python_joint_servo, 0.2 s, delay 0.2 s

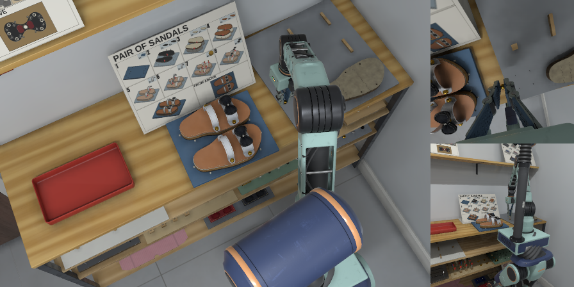R joints 19 24 -4 106 2 49 -22, 464 -179 92, 0 0 -100, -3 -100 0, 12. Torso joints 304. Base. Camera -124 277 1428, 38 -13 -92, -44 -90 -5
arm.servo_j([0.335, 0.426, -0.068, 1.853, 0.034, 0.859, -0.387])
arm.gripper.move(0.012)
torso.move(0.304)
base.move(0.000, 0.000, 0.000)

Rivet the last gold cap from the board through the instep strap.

arm.servo_j([0.227, 0.345, -0.046, 1.898, 0.020, 0.899, -0.252])
arm.gripper.move(0.007)
